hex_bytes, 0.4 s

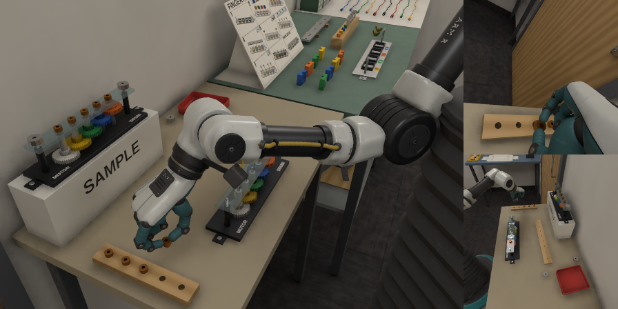R -112 518 449, 0 100 0, -83 0 -56, 4, tips 18 33 106, 18 59 108, 7 45 62, -10 42 56, -22 42 51. Base. Camera 608, 0 59 81, 100 0 0

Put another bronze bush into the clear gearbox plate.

66D4837A480B800942FFF800800800800800800800800800800800800800800800800800800
